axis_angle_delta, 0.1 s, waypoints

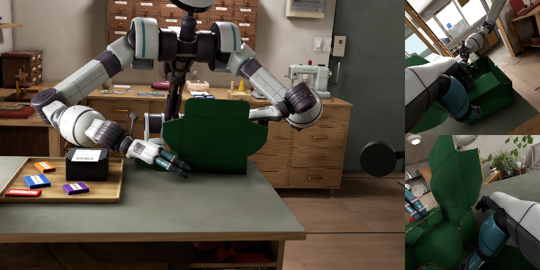R 732 -164 878, -4 86 -52, 98 13 13, 119, tips 27 -30 142, 30 142 145, 6 147 143. L 729 64 948, -6 -31 -95, 24 92 -31, 52, tips 21 -22 153, 30 -94 154, 6 -94 154. Base. Camera 2173 -510 1361, -93 27 -24, 27 96 6

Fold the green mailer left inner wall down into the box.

right position: 0.2 0.1 -0.3; rotation: 0.19 -0.96 -0.22 0.8; thumb: -0.9 -1.0 -1.2; index: 0.0 1.2 -1.0; middle: 0.0 0.8 -0.8
left position: -0.2 -0.1 -1.3; rotation: 0.89 0.30 -0.34 2.0; gripper: 5.5; thumb: 0.0 0.0 0.0; index: 0.0 0.0 0.0; middle: 0.1 -0.4 0.3
base: 0.0 0.0 0.0
